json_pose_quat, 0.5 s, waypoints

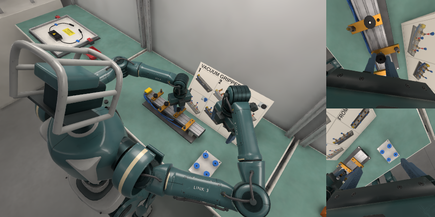R 386 -350 276, 0 0 -100, -55 -83 0, 110. L 466 -98 122, 0 -1 -100, 80 -60 0, 26. Base. Camera -68 -392 923, 48 36 -80, 60 -80 0
{"right": {"position": [0.386, -0.350, 0.276], "rotation": [0.000, 0.957, -0.288, 0.002], "gripper": 0.110}, "left": {"position": [0.466, -0.098, 0.122], "rotation": [0.004, 0.895, 0.447, -0.003], "gripper": 0.026}, "base": [0.000, 0.000, 0.000]}

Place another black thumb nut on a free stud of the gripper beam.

{"left": {"position": [0.466, -0.098, 0.115], "rotation": [0.003, 0.895, 0.446, -0.003], "gripper": 0.000}}
